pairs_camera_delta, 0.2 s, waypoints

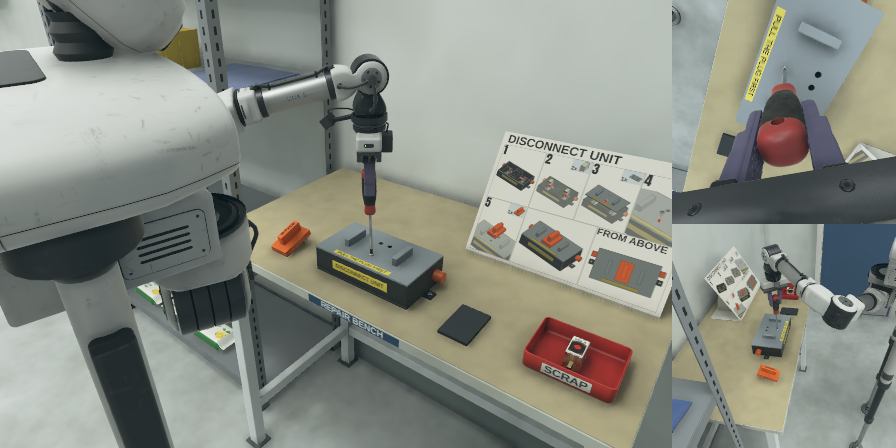R 69 -78 1006, 4 88 48, 8 -48 87, 31. Base. Camera 649, -3 -88 -48

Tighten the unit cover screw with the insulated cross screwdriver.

position x=+1 y=+4 z=+5 rotation rx=+1.1 ry=+24.8 rz=+14.0 grip=-10 | base forward=+0 left=+0 turn_left=+0.0
